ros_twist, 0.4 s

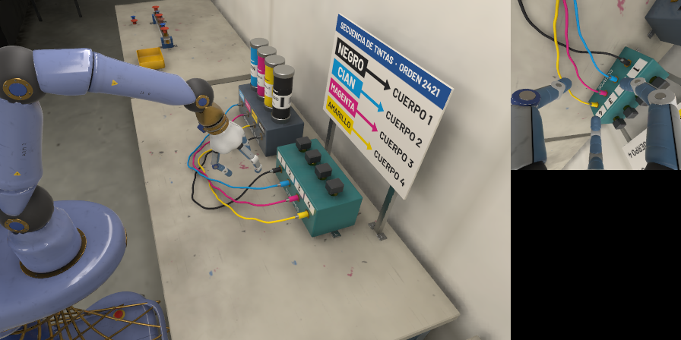R 586 11 1041, 41 -1 -91, 91 0 41, 81, tips 0 -49 146, 42 24 147, -42 24 147. Camera 376 -669 1673, 25 69 -68, 94 -33 1

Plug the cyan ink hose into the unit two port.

twist: {linear: {x: -0.065, y: -0.001, z: 0.014}, angular: {x: 0.00, y: 0.00, z: 0.00}}
gripper: {position: 0.082}
thumb: {thumb_x: 0.000, thumb_y: 0.000, thumb_z: 0.000}
index: {index_x: 0.000, index_y: 0.000, index_z: 0.000}
middle: {middle_x: 0.000, middle_y: 0.000, middle_z: 0.000}
